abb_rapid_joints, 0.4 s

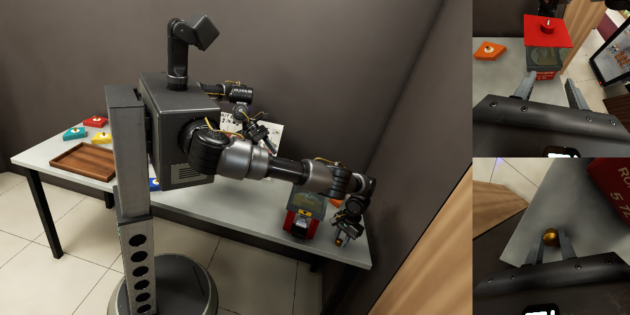R joints 80 24 -112 43 -65 12 -75, 639 -366 17, 0 0 -100, -15 99 0, 29. L joints 79 16 -73 136 -70 -42 -48, 419 -67 290, 39 -72 -57, -88 -48 0, 57. Torso joints 760. Base. Camera -173 -840 841, 42 74 -52, 90 -42 13
T_ROB_R: MoveAbsJ [79.9,24.2,-111.9,43.3,-65.0,11.7,-75.0], vmax, fine, tool0;
T_ROB_R: g_MoveTo 29.3;
T_ROB_L: MoveAbsJ [78.6,15.9,-73.3,135.9,-69.8,-41.9,-47.5], vmax, fine, tool0;
T_ROB_L: g_MoveTo 57.5;
Set_torso [759.9];
Set_base [0.0,0.0,0.0];

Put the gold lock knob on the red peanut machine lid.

T_ROB_R: MoveAbsJ [81.6,25.4,-111.1,46.3,-66.5,10.9,-74.1], vmax, fine, tool0;
T_ROB_R: g_MoveTo 0.0;
T_ROB_L: MoveAbsJ [78.6,15.8,-73.3,136.0,-69.9,-42.0,-47.3], vmax, fine, tool0;
